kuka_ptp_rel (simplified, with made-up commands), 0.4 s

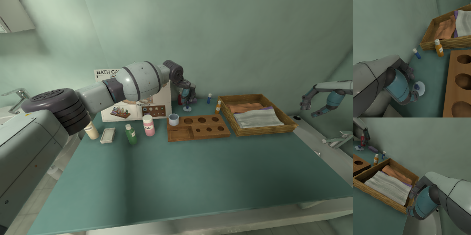R joints -19 80 60 107 81 -61 9, 616 -638 188, 5 0 -100, 100 0 5, 26, tips 22 35 153, 30 81 154, 6 82 155. L joints 112 14 -84 69 74 -54 12, 900 -143 76, -1 0 -100, -70 71 1, 40, tips 21 -27 153, 30 -88 154, 6 -88 154. Torso joints 371. Base. Head -6 41. Camera 239 -9 529, 75 -7 -66, -10 -100 0

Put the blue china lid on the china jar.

R: PTP_REL {A1 -0.01, A2 0.01, A3 -0.03, A4 -0.05, A5 0.03, A6 0.03, A7 -0.04}
R: GRIP(26.8)
L: PTP_REL {A1 -1.60, A2 -0.81, A3 -0.05, A4 -1.79, A5 -0.78, A6 1.28, A7 -0.99}
L: GRIP(40.5)
